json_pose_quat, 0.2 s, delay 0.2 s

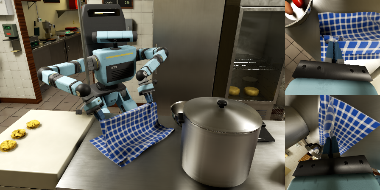R 728 -531 189, 47 27 -84, -71 -46 -54, 2. L 720 -173 179, 57 -7 -82, -11 -99 1, 3. Camera 1634 -984 757, -71 58 -40, 64 77 0
{"right": {"position": [0.728, -0.531, 0.189], "rotation": [0.239, -0.842, 0.462, -0.147], "gripper": 0.002}, "left": {"position": [0.720, -0.173, 0.179], "rotation": [0.020, 0.952, -0.051, 0.301], "gripper": 0.003}}

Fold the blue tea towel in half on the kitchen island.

{"right": {"position": [0.767, -0.532, 0.234], "rotation": [0.337, -0.704, 0.608, -0.149], "gripper": 0.000}, "left": {"position": [0.756, -0.170, 0.221], "rotation": [0.032, 0.927, -0.075, 0.366], "gripper": 0.004}}
